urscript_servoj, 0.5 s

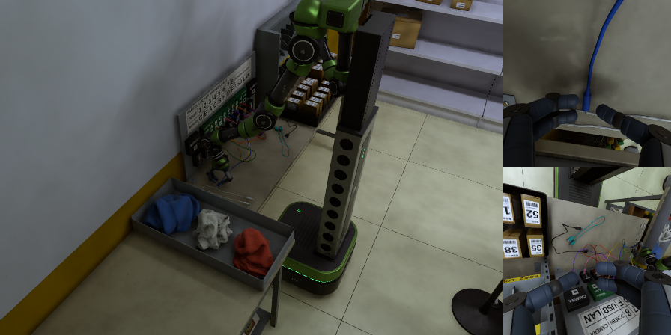R joints 39 -17 143 -1 -108 -138, 299 -322 367, 11 46 -88, -24 87 43, 22, tips 0 -20 130, 12 18 131, -12 19 130. L joints 12 16 44 -13 -97 -2, 425 345 19, 2 17 -98, -100 -7 -3, 22, tips 0 20 129, 12 -19 130, -12 -19 130. Torso joints 811. Base. Camera -442 1606 1490, 35 -65 -67, -88 -48 1
servoj([0.6797, -0.2935, 2.4924, -0.0127, -1.8785, -2.4033]) # right
rq_move(211) # right
set_thumb([0.000, -0.020, 0.130]) # right
set_index([0.012, 0.018, 0.131]) # right
set_middle([-0.012, 0.019, 0.130]) # right
servoj([0.2179, 0.2826, 0.7712, -0.2249, -1.6996, -0.0365]) # left
rq_move(211) # left
set_thumb([0.000, 0.020, 0.129]) # left
set_index([0.012, -0.019, 0.130]) # left
set_middle([-0.012, -0.019, 0.130]) # left
set_torso([0.811])
set_base([0.000, 0.000, 0.0000])

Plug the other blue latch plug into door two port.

servoj([0.6753, -0.2918, 2.4914, -0.0149, -1.8796, -2.4001]) # right
set_index([0.012, 0.019, 0.131]) # right
set_middle([-0.012, 0.019, 0.131]) # right
servoj([0.2199, 0.3846, 0.5144, -0.2224, -1.5477, -0.0043]) # left
rq_move(213) # left
set_thumb([0.000, 0.018, 0.129]) # left
set_index([0.012, -0.017, 0.130]) # left
set_middle([-0.012, -0.017, 0.130]) # left
set_base([0.000, 0.000, 0.0001])
